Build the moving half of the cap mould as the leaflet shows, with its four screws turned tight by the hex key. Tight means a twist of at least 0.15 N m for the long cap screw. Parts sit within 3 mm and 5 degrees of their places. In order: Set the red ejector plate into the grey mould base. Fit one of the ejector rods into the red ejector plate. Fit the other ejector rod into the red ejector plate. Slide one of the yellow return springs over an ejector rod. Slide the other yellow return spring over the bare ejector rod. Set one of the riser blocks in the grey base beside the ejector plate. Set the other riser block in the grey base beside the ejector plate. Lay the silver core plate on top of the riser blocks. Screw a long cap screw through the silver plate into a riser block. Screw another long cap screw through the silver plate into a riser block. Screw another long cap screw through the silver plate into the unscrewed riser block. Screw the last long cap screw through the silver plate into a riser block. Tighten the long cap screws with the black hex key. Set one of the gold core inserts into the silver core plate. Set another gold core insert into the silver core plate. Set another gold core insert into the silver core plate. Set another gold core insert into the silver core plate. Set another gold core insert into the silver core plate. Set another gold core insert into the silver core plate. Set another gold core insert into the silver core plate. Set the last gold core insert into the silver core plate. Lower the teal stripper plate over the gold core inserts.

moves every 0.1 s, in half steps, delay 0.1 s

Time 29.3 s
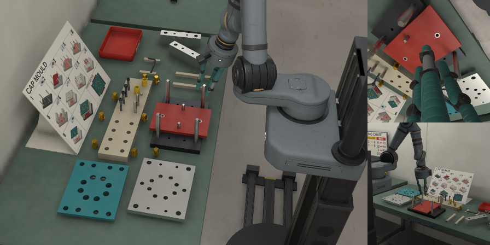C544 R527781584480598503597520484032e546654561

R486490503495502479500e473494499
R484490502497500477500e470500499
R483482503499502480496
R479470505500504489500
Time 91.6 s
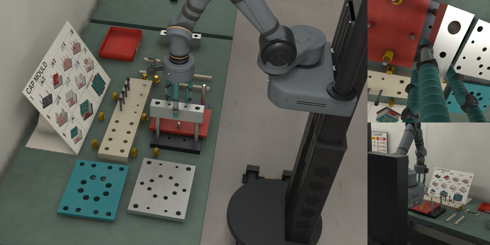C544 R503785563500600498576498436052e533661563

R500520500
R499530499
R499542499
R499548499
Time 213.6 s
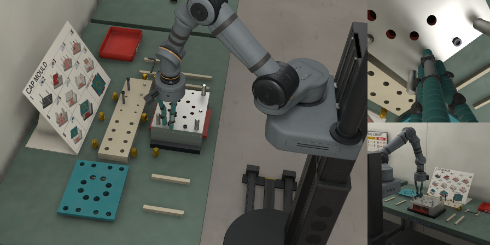C544 R496801562500600501600499507019e519676546

R500500500500394500500
R501500501499392499500
R500500500500394497500
R500500500499394499500
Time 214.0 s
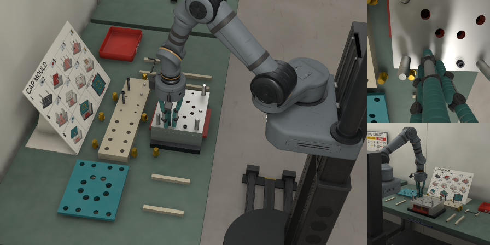C544 R496801562500600502564499577019e517675548

R501500499499394499500
R500500500499394499500
R499500501499394499500
R499500501499396499500
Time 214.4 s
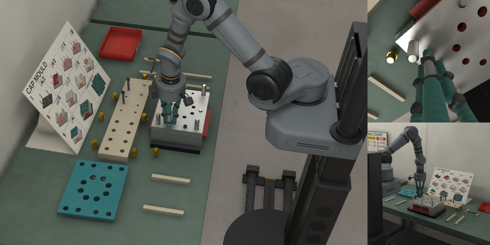C544 R496801562500600501491499600019e515673550

R500500500500394497500
R500500500501394499500e493498502
R501500499499394499500
R501500499499394499500
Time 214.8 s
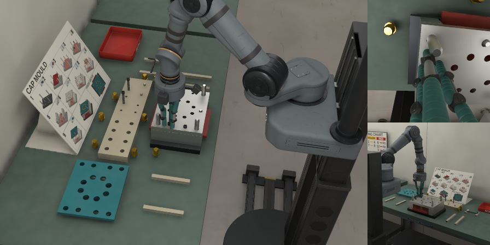C544 R496801562500600502422499563019e513672551

R499500501499394499500
R501500501499398499500
R500500500500420500500
R500500500500448500500
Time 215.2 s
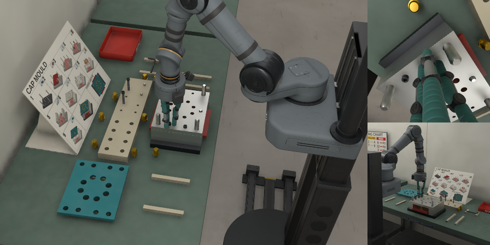C544 R496801562500600501400500492019e511671554

R501500499500474500500
hold
hold
R500500500500518500493
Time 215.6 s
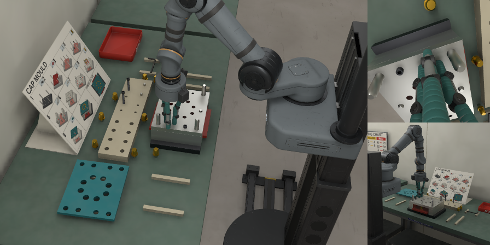C544 R496801562500600501403500475019e510671554

R500500500500540500500
R500500500500570500500
R499500501500594500500
R501500501501604501500e512508487
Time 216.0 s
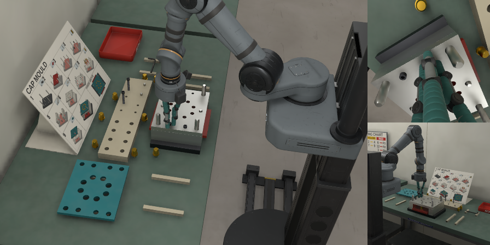C544 R496801562500600501401500513013e511672553

R501500501501606501500
R501500501501606501500
R501500501500606503497
R501500501500606503500
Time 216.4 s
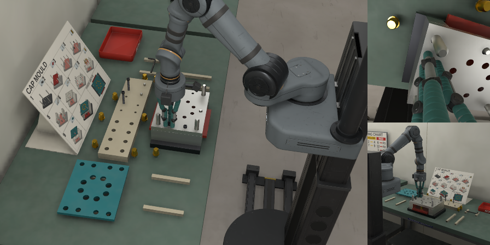C544 R496801562500600502439499579013e514673550

R501500501500608500500
R501500501500606500496e512508490
R501500501501606501509
R501500501501606501500
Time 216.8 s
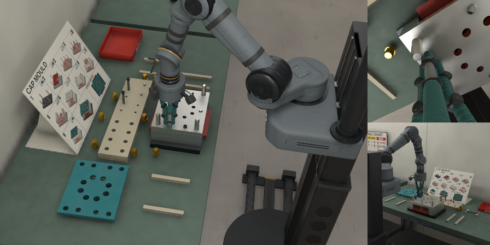C544 R496802562501600501505499600012e516674549

R501500501501606501500
R501500501501606501500
R501500501501606501500
R501498501501606501500
